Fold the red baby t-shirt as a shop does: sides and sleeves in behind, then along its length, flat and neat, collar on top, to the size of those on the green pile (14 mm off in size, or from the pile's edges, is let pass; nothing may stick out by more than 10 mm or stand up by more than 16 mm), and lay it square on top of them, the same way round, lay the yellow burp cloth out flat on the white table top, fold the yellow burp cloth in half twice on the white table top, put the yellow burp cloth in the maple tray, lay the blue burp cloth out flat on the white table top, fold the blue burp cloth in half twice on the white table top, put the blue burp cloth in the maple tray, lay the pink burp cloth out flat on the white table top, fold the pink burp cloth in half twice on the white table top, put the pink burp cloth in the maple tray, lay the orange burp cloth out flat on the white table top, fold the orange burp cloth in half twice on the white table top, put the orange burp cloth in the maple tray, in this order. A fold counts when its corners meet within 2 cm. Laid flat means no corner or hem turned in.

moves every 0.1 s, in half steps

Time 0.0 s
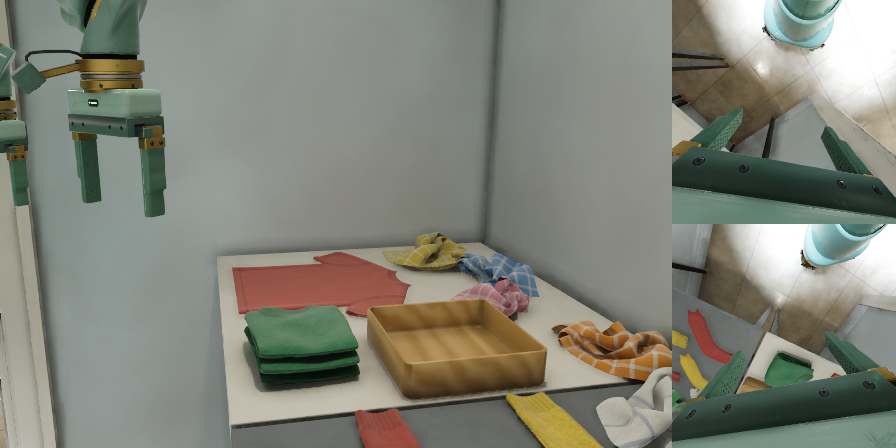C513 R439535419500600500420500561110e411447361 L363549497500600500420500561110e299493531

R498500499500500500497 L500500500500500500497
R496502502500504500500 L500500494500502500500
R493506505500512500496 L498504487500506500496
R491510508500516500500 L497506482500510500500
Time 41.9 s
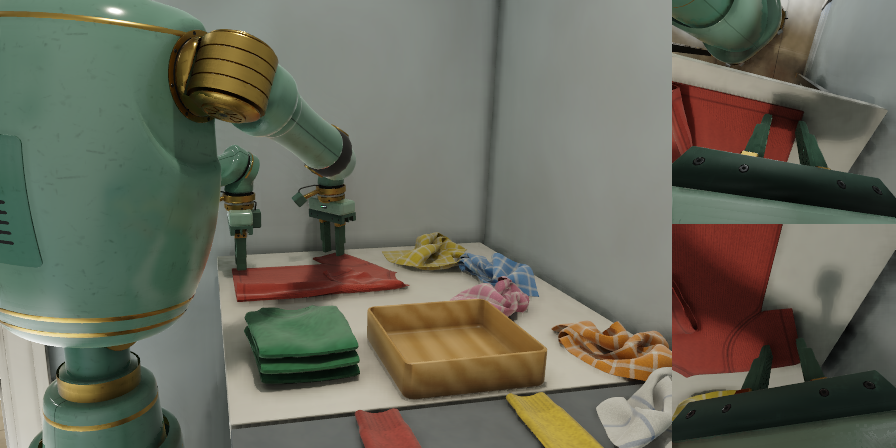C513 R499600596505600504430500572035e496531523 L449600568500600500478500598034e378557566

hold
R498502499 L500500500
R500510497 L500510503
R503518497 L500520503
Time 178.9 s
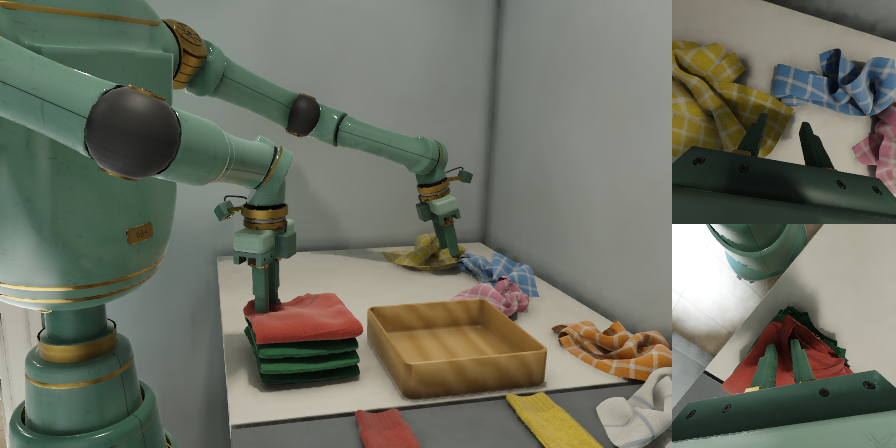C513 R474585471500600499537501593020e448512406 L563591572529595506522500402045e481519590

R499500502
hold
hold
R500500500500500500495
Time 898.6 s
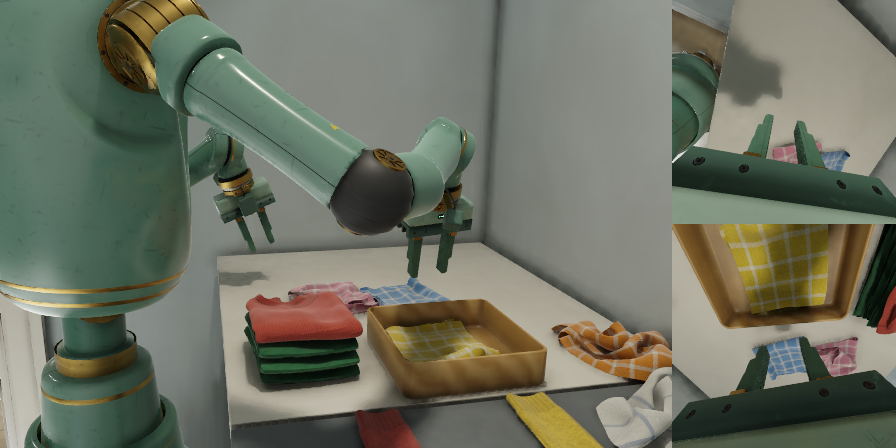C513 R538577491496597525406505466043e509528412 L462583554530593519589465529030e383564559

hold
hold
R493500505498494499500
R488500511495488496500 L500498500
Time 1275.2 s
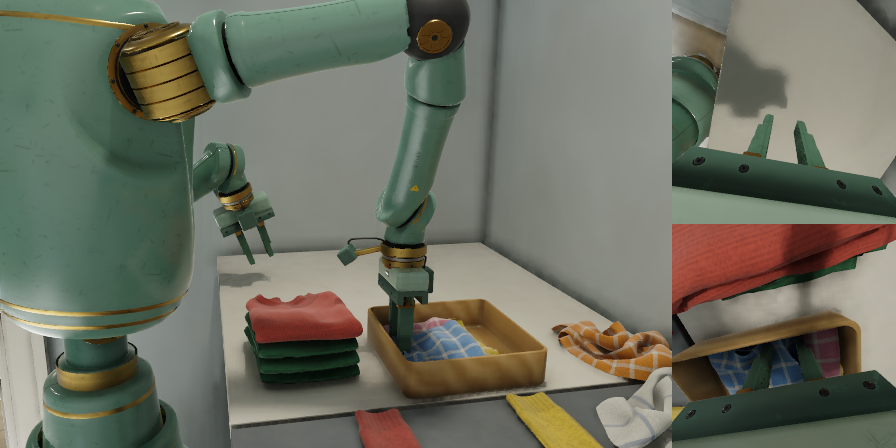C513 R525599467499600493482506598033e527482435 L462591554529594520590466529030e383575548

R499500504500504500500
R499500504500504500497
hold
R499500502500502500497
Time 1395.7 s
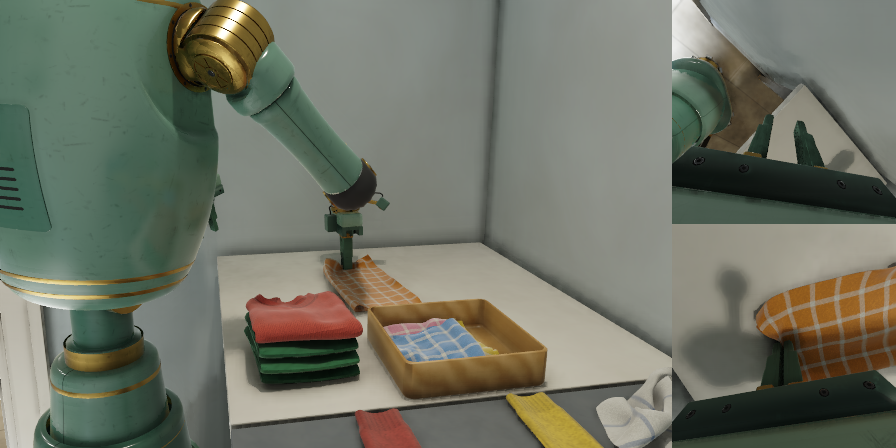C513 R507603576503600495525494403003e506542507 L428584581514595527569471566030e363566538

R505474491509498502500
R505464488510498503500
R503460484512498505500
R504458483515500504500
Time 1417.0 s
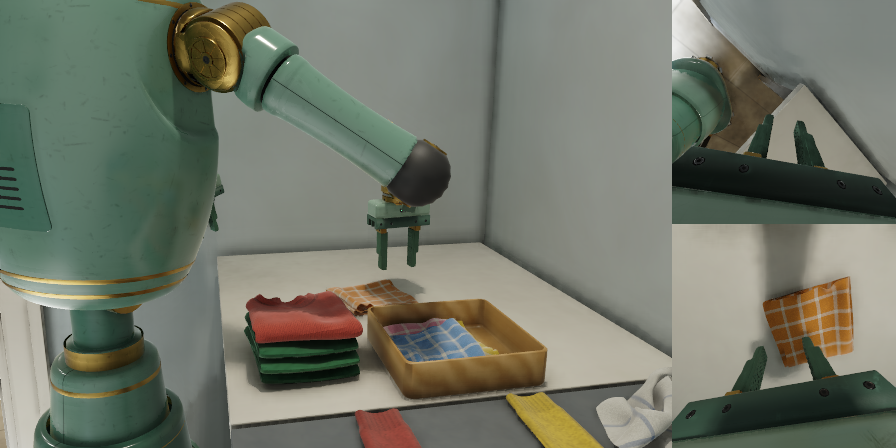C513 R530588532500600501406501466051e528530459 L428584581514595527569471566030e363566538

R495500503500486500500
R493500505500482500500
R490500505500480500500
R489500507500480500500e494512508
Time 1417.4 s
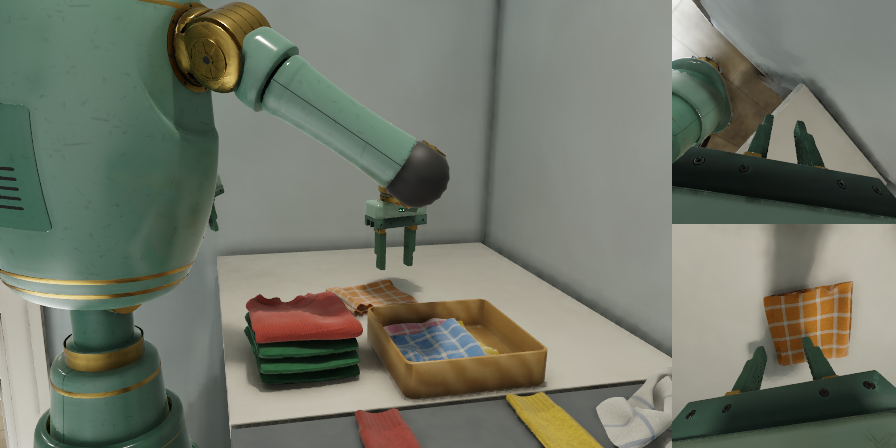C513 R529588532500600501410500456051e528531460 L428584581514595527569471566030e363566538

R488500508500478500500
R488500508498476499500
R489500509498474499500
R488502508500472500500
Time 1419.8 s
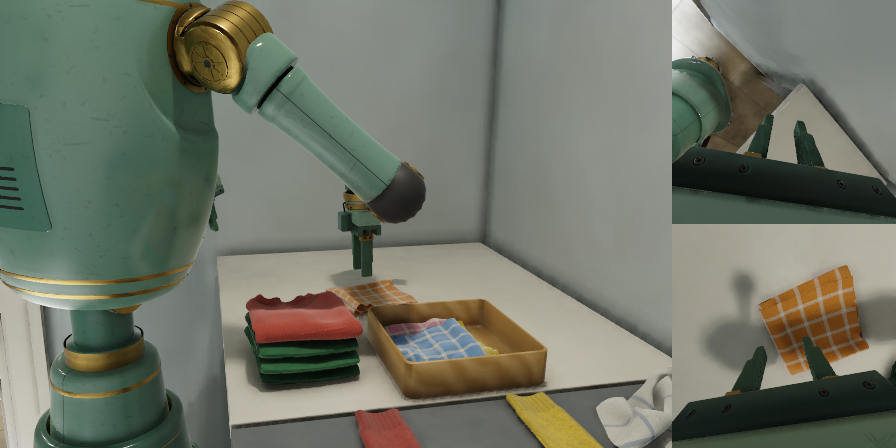C513 R514594541504600495526494404051e522540473 L428584581514595527569471566030e363566538

R494508500498480499496e490510502
R493506502500482500500
R494504500500484500500
R497502500
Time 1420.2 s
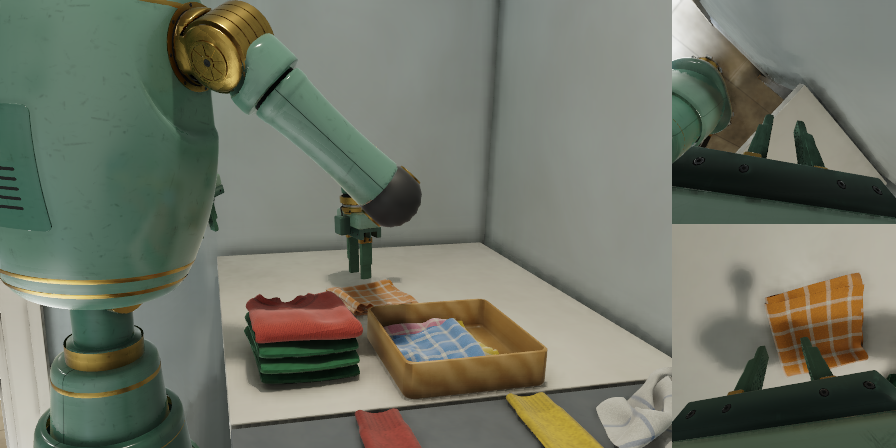C513 R513595542505600495539493408047e520541473 L428584581514595527569471566030e363566539

hold
R500500500
R500500500500500500503
hold
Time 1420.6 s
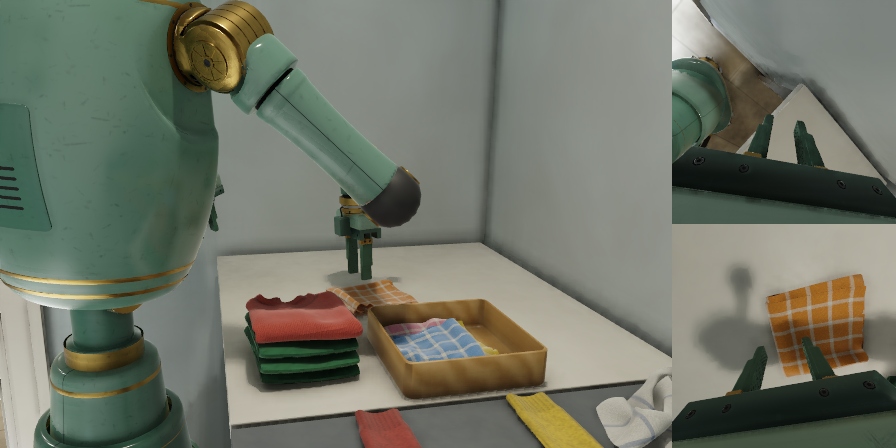C513 R513596542505600495540493409050e520542473 L428584581514595527569471566030e363566539

R500498500500500500496
hold
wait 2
R498506499
R496520502
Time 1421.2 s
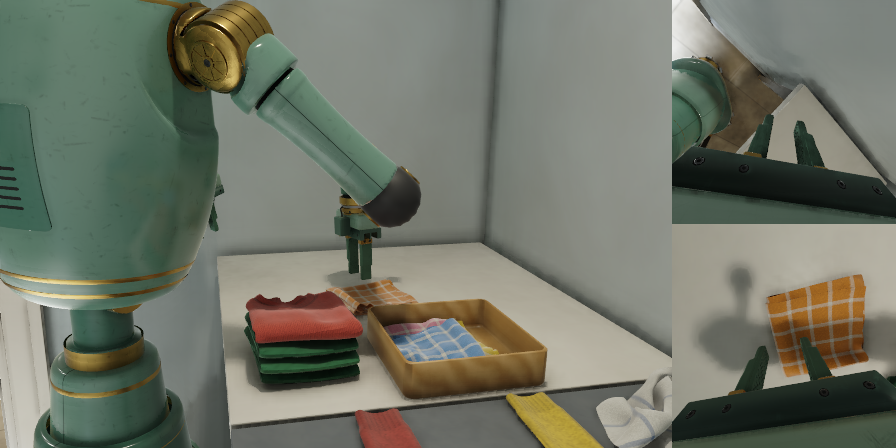C513 R513596542505600495540493409046e520542473 L428584581514595527569471566030e363566539

R495530503500500500503
R495530503
R495524503500500500496
R497512500
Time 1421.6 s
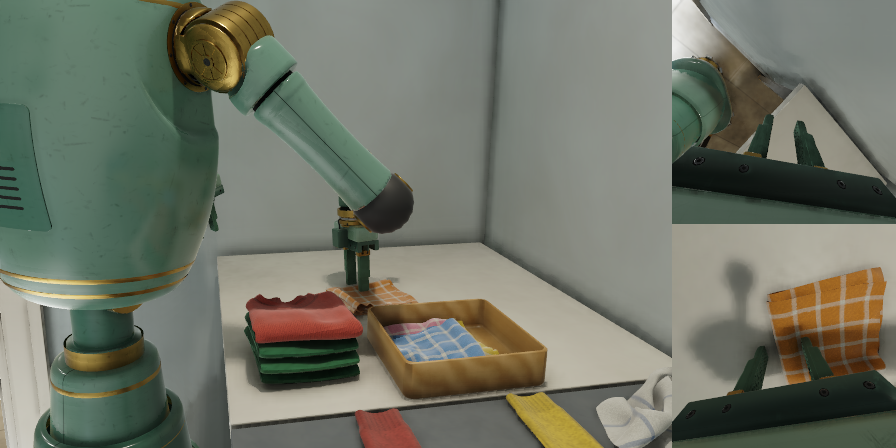C513 R512603543505600494540493409044e517544474 L428584581514595527569471566030e363566539

R500506500
hold
hold
R498504499
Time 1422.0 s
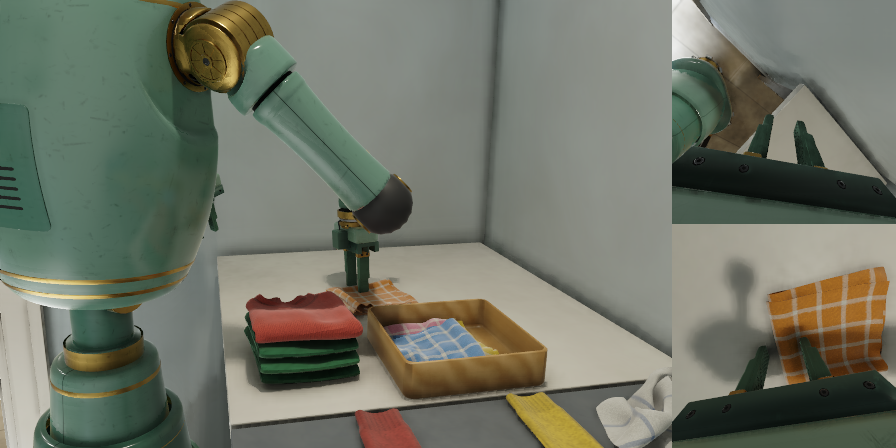C513 R512603543505600495540493409044e517544474 L428584580514595527569471566030e363566539

R500502497500500500496
R501502496
R502502494498500499496
R502502494
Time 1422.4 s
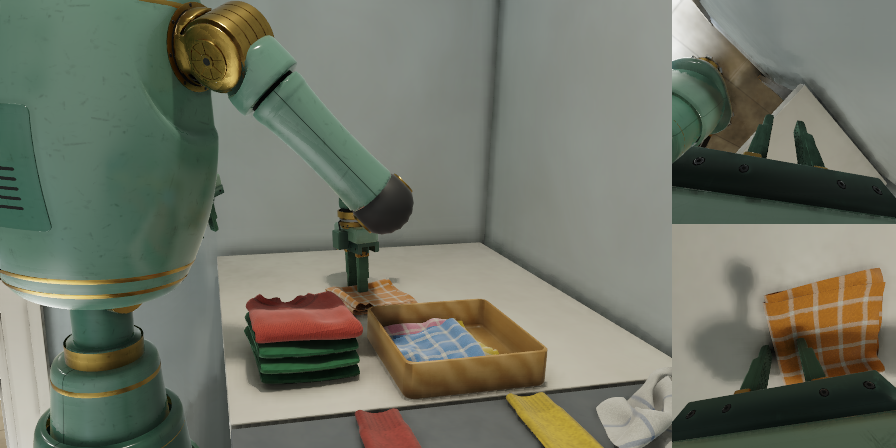C513 R512603542505600495540493409036e518544473 L428584581514595527569471566030e363566539

R502504494500500500496
R504504493
R502502491500498500496
R502502491
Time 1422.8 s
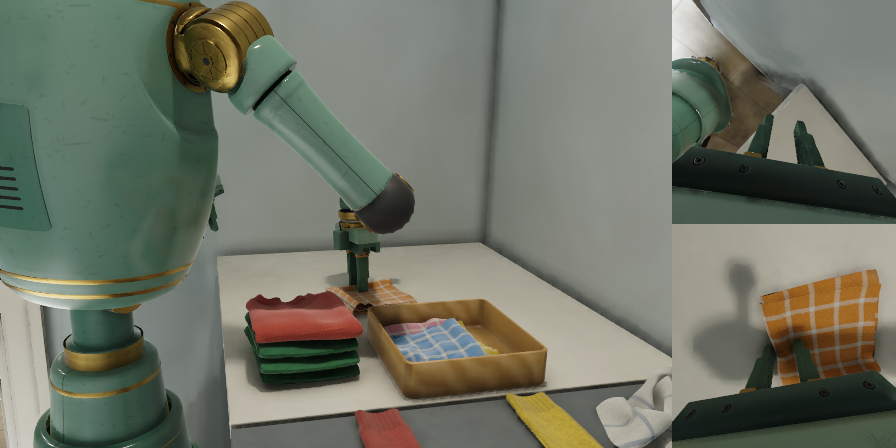C513 R512603541505600495541493409028e518544472 L428584581514595527569471566030e363566539

R502504494500500500496
R502504494
R502504494500500500496
R502504491
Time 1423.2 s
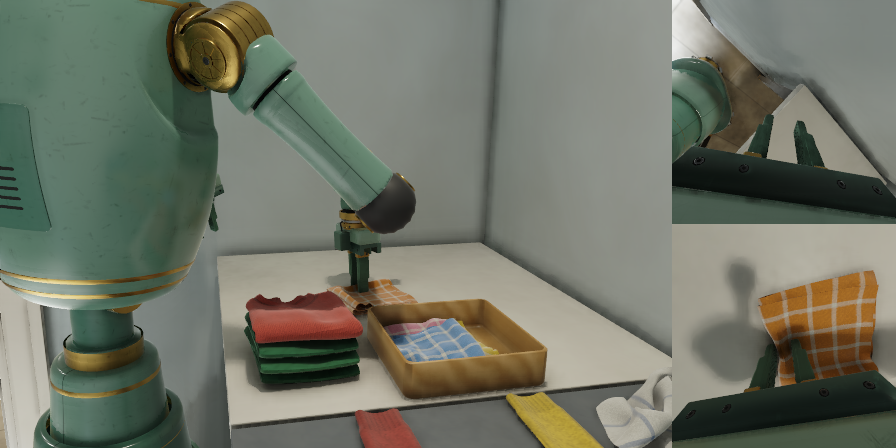C513 R513603540505600495541494409022e518544471 L428584581514595527569471566030e363566539

R502504491497500500496
R502502494
R502504494500500500496
R504504493
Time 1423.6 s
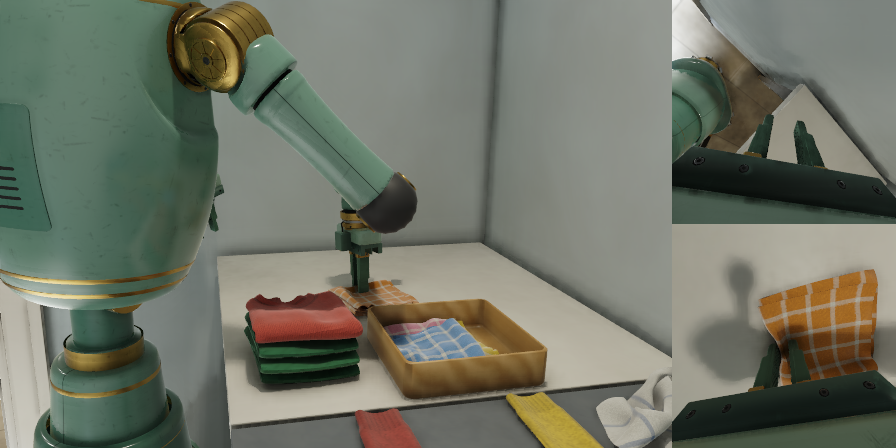C513 R513603539505600495541493409015e519543471 L428584581514595527569471566030e363566539

R502502491500500500496
R501502493
R502504494500500500497
hold
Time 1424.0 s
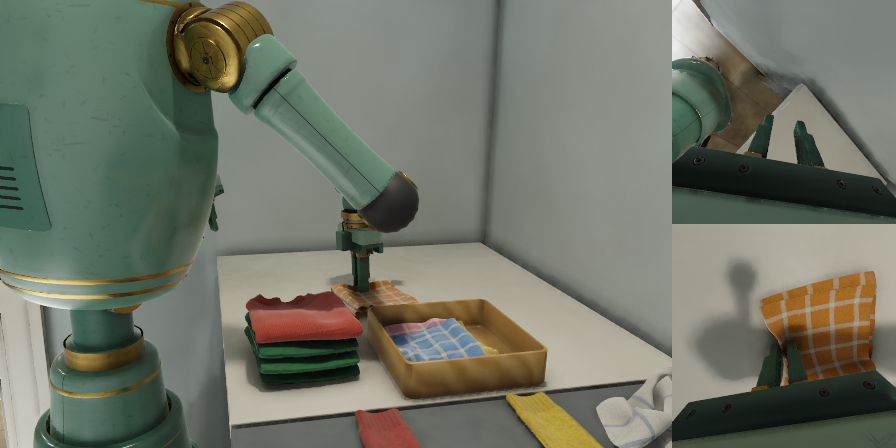C513 R513602539505600495541493409010e519543470 L428584581514595527569471566030e363566539

R501506496498500499497
R500504497
hold
R500506497499500502497
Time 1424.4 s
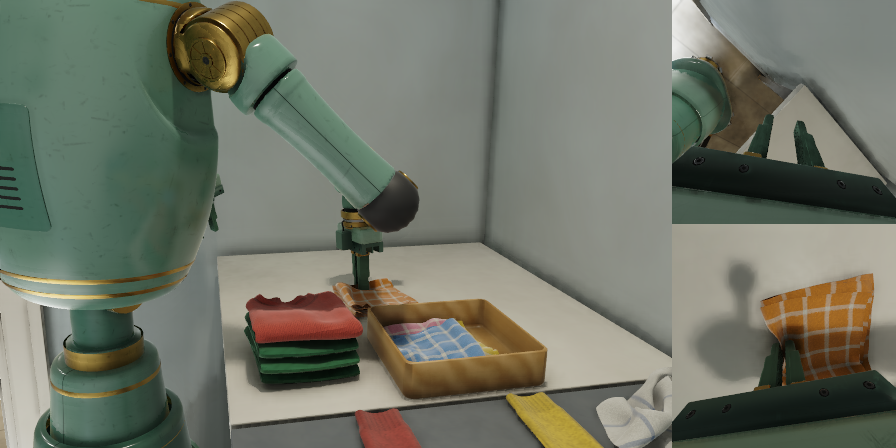C513 R514602538505600494541493409003e519543470 L428584580514595527569471566030e363566539

hold
hold
R501494496502500501500
R502480491
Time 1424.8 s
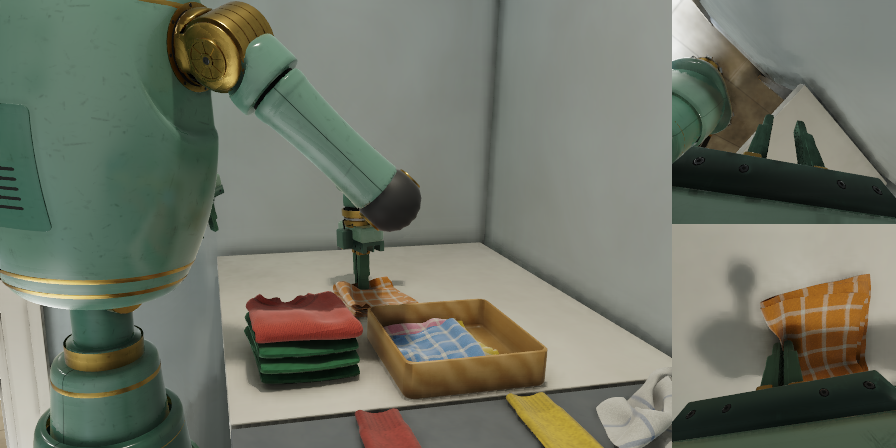C513 R514600538505600495541493409003e520542469 L428585581514595527569471566030e363566538

R502468491502500501506
R502460488503502503500
R506454484503504503500
R508452481503506503500
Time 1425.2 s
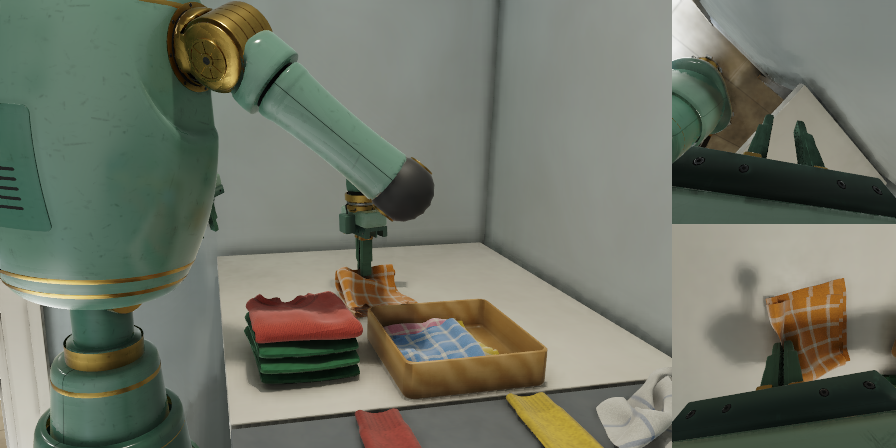C513 R515591535503600497539496408003e524537466 L428584581514595527569471566030e363566538

R512450476506508502500
R513448472506510502500
R513450469503514503500
R515456470500516503500
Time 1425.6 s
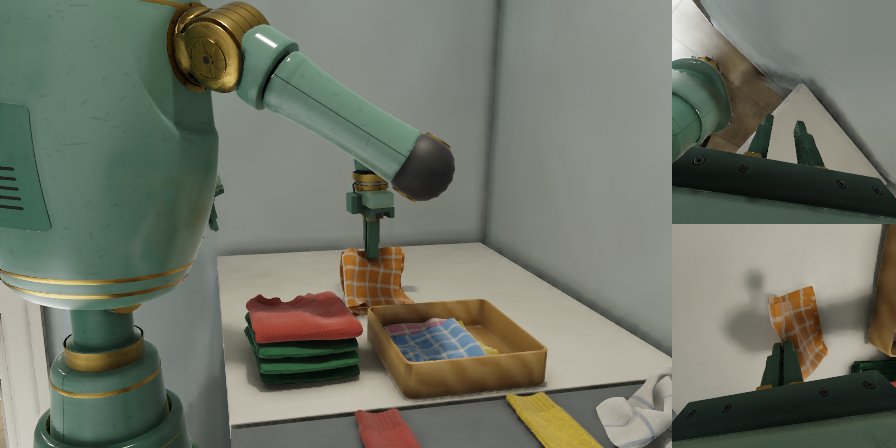C513 R518580529502600501530500405003e529528458 L428584581514595527569471566030e363566539

R513458472500520503500e516464472
R512458473500522503500
R512460473499522502500
R512464476499522502500
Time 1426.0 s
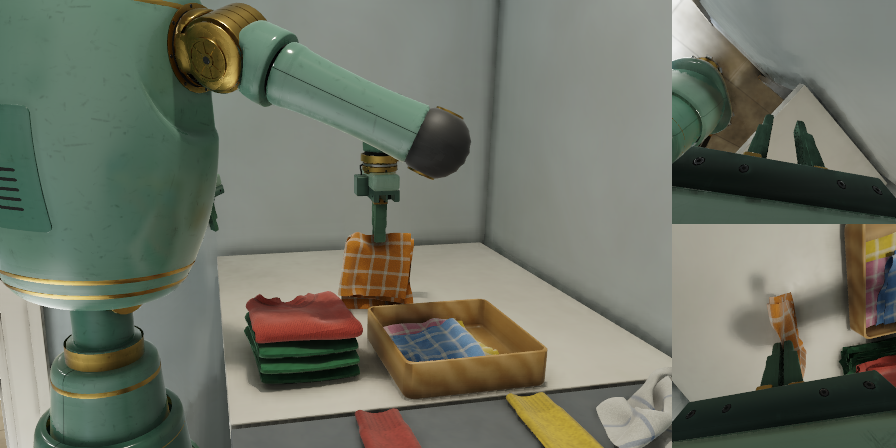C513 R521571523501600501514501401003e533519452 L428584581514595527569471566030e363566538

R511470481499520502500
R510474482500520500500
R510478485500518500500
R509480486500516503500
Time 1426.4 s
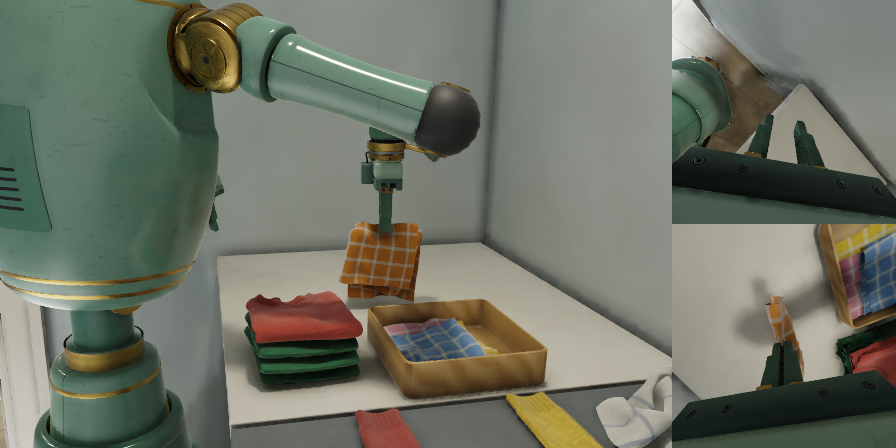C513 R523566519500600501500501400003e534511448 L428584581514595527569471566030e363566538

R509484489500514503500
R506488490500512500500
R505492494
R501496498500502500500
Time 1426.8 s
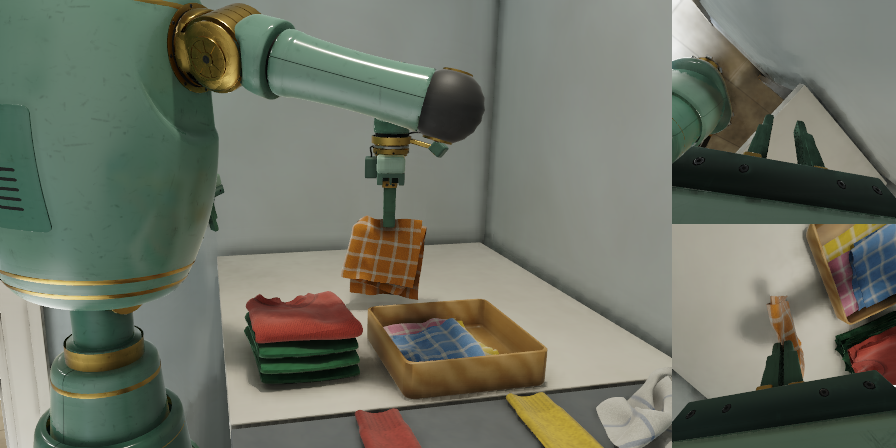C513 R524564518500600501493501400003e535507446 L428584581514595527569471566030e363566538

hold
hold
hold
hold
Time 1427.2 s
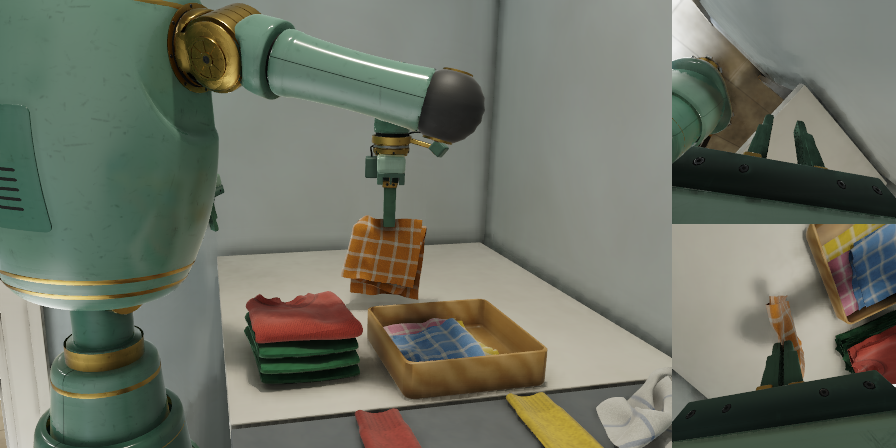C513 R524564518500600501492501400003e535507446 L428584581514595527569471566030e363566538

hold
hold
hold
hold
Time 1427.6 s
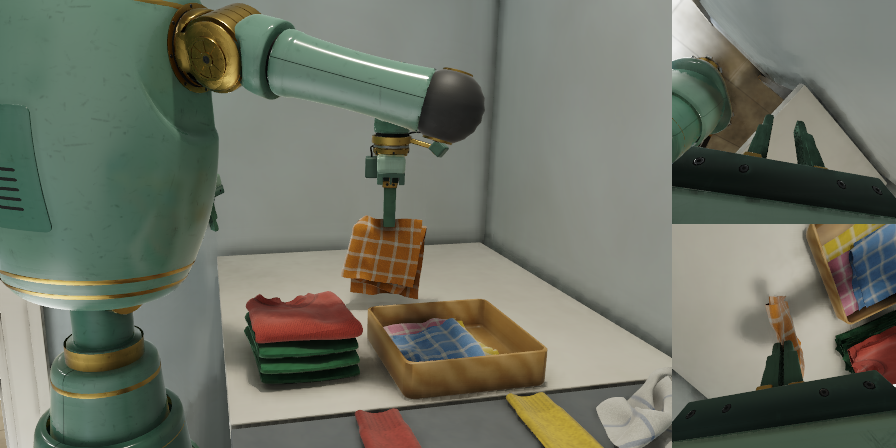C513 R524564518500600501493501400003e535507446 L428584581514595527569471566030e363566538

hold
hold
hold
R502490494500506500500
R505482488500510500500
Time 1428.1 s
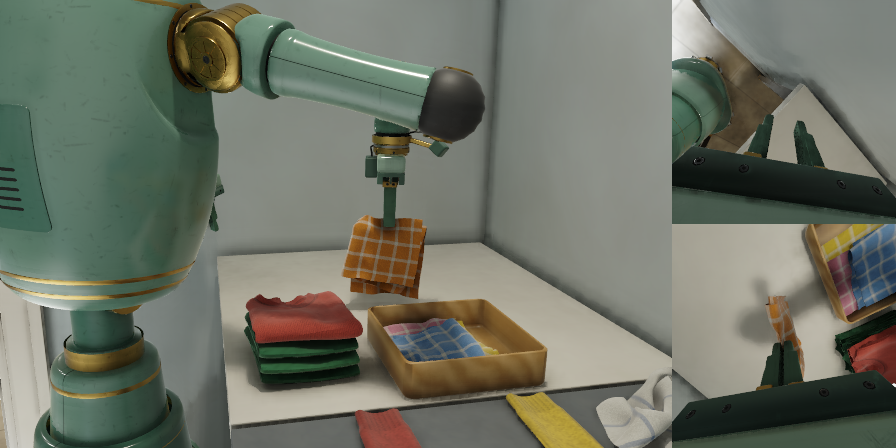C513 R525563517500600501491501400003e535506445 L428584581514595527569471566030e363566538

R503478484500512500500
R503476484500514500500
R504474483497516500500
R507474480497518500500
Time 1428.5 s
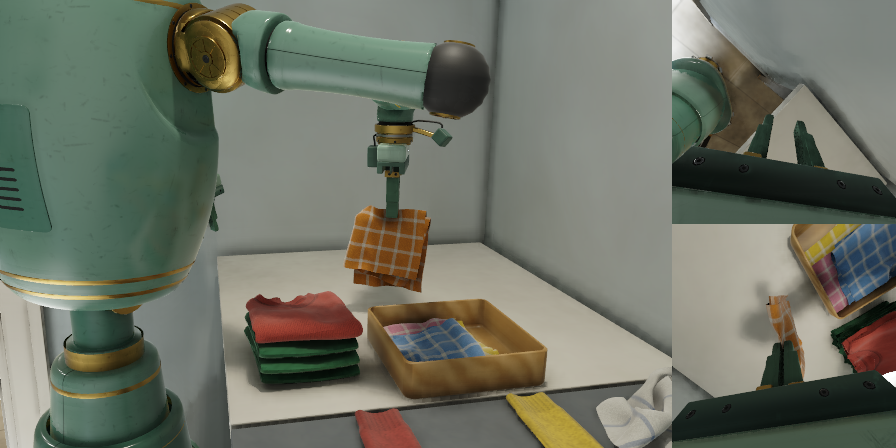C513 R525559514500600501482501402003e535498442 L428584581514595527569471566030e363566538

R508474478500518500500
R507476477500518500500
R506480474499520502500
R508486472499522502500
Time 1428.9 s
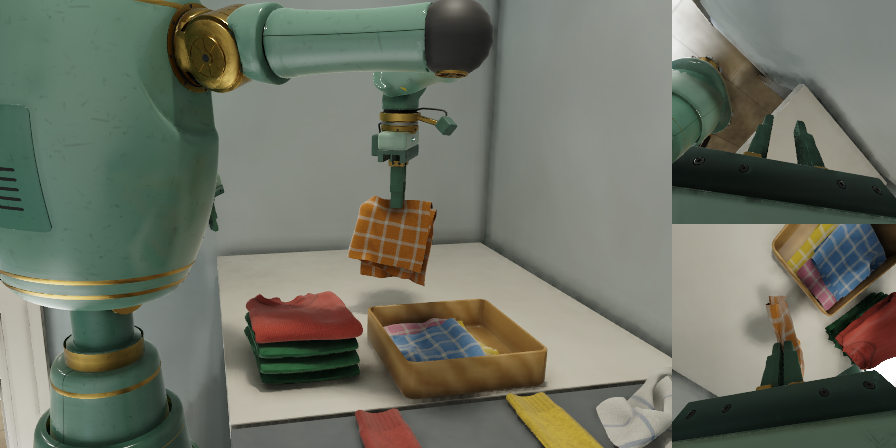C513 R527553508500600500466500406003e534484438 L428584581514595527569471566030e363566538

R507488470499522502500
R509490468499522502500
R507492467499524502500
R503494466500524503500
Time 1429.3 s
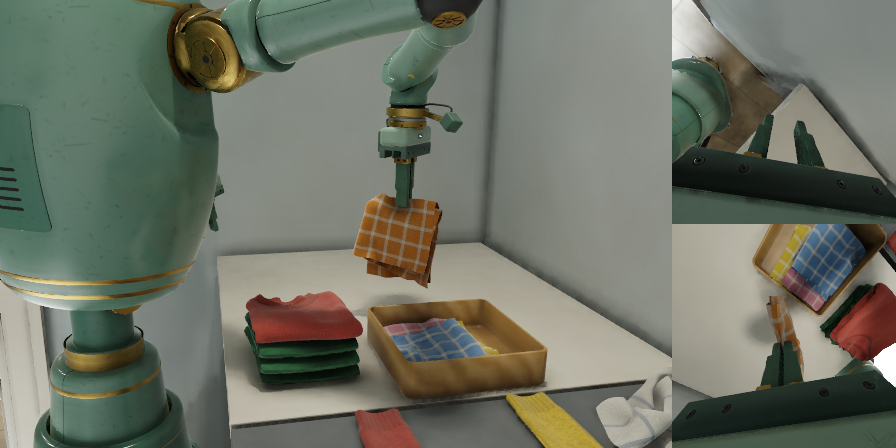C513 R529551502499600499450499414003e530471434 L428584581514595527569471566030e363566538

R503494463500524503500
R505494460499524502500
R505494460497524503500
R502496460497524503500
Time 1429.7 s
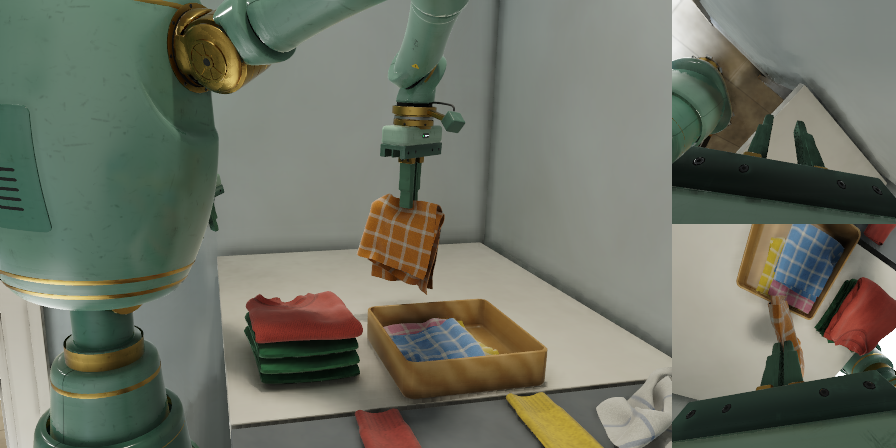C513 R530550493497600499435497424003e524461430 L428584581514595527569471566030e363566538

R502498460497524503500
R502498460499524502500
R502498457499524502500
R502498457497524503500
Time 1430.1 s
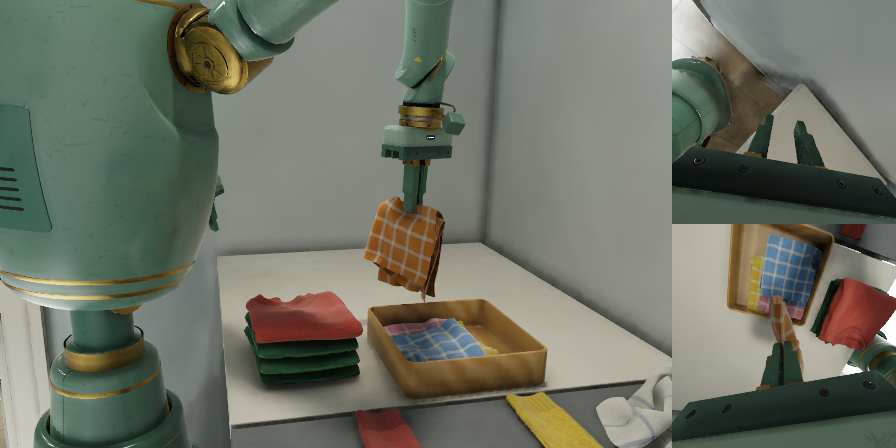C513 R530550485495600499423496436003e518454427 L428584581514595527569471566030e363566538

R502500457497522503500
R501502456496522502500
R501504456496522502500
R501504459497520503500
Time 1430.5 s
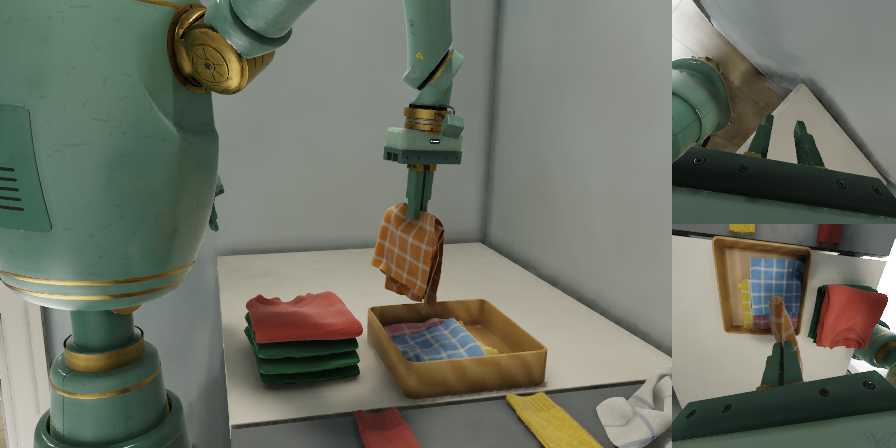C513 R531550474493600498412493453003e513449424 L428584581514595527569471566030e363566538

R501504462497520503500
R500504466497520503500
R500504469497518500500
R500508472497518500500
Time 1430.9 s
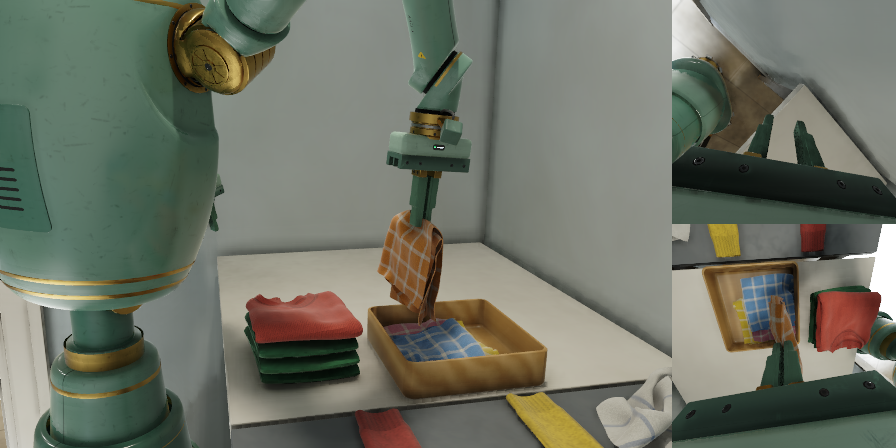C513 R531551467491600498406491466003e509447422 L428584581514595527569471566030e363566538

R501518474497516503500
R501526480498512506500
R503532484498510506500
R503530487497508503500
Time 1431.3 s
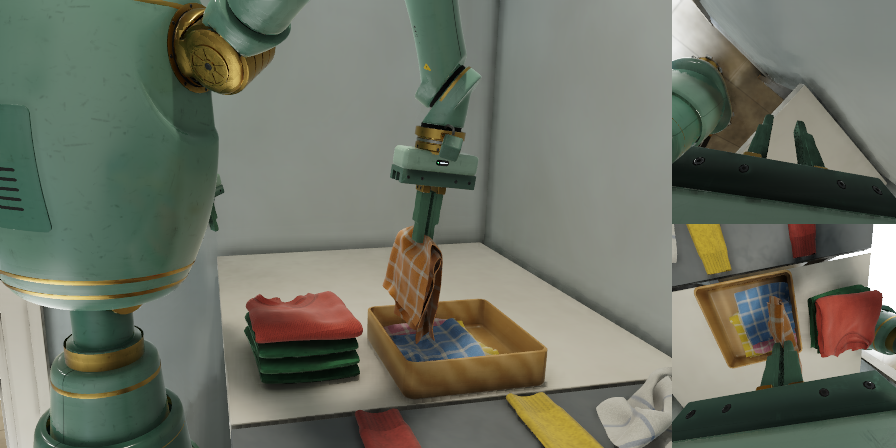C513 R531557462487599497404487476003e511449423 L428584581514595527569471566030e363566538

R501516493
R498504499500502500500
hold
hold
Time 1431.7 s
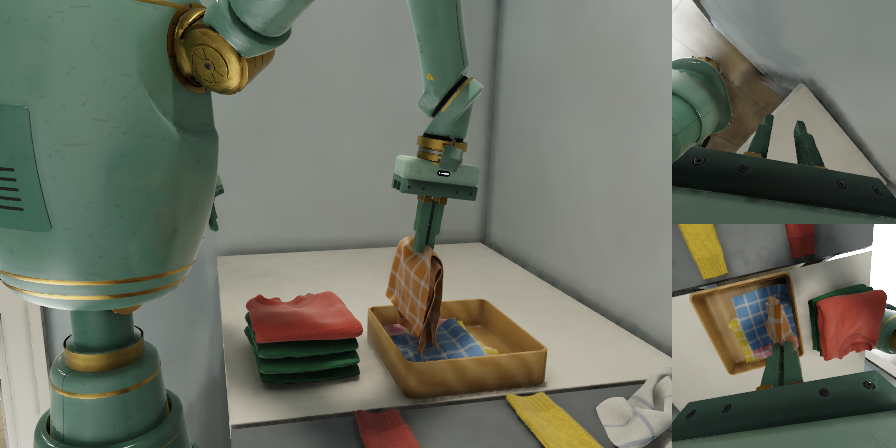C513 R531559461486599497403486479003e513451423 L428584581514595527569471566030e363566538

R500498500
hold
hold
hold
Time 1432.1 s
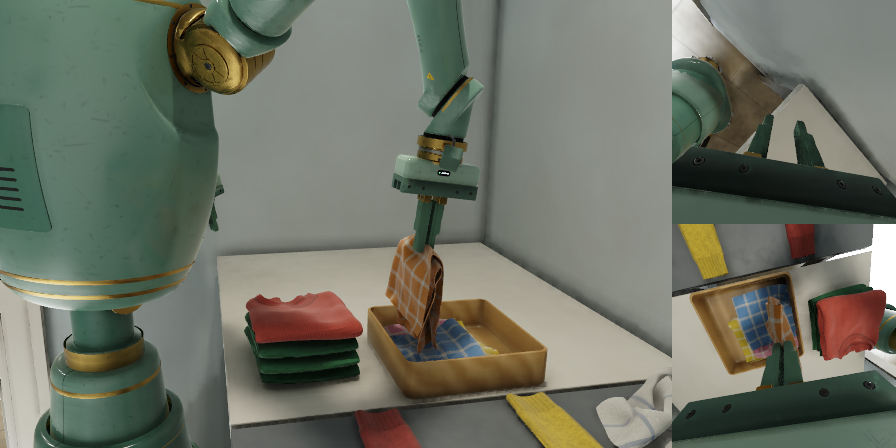C513 R531559461486599497403486479003e513450423 L428584581514595527569471566030e363566538

hold
hold
hold
hold
